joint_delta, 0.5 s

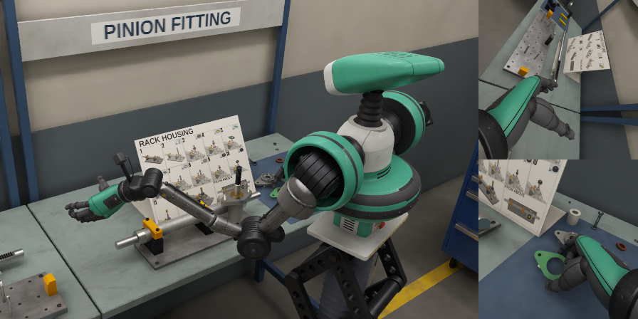R joints 2 78 -41 121 30 -23 72, 370 -226 18, 0 43 -90, 100 0 0, 48, tips 15 3 125, 15 88 126, 6 44 74, -10 40 66, -21 39 60. L joints 26 3 36 104 -1 -67 89, 564 510 248, 94 -16 -30, -2 -90 44, 96, tips 15 12 123, 21 -106 124, 4 -106 125, -13 -107 122, -28 -104 102. Torso joints 364. Base. Camera -492 1260 1091, 51 -71 -49, -78 -62 8

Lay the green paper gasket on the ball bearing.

R497495499495493502500504t500497498i500505499m500500500r500500500l500500500 Lm500500500 B500500500
